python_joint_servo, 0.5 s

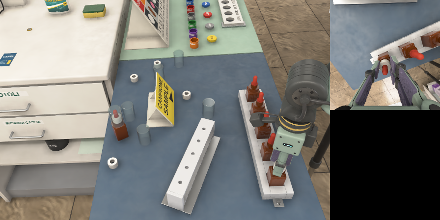R joints -111 104 64 128 63 100 3, 471 229 96, 1 0 -100, -43 -90 0, 26. Torso joints 618. Base. Camera 697 639 715, 5 -70 -71, -100 1 -8
arm.servo_j([-1.934, 1.819, 1.123, 2.227, 1.099, 1.750, 0.051])
arm.gripper.move(0.026)
torso.move(0.618)
base.move(0.000, 0.000, 0.000)

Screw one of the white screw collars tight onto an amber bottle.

arm.servo_j([-1.939, 1.837, 1.135, 2.226, 1.089, 1.734, 0.281])
arm.gripper.move(0.023)
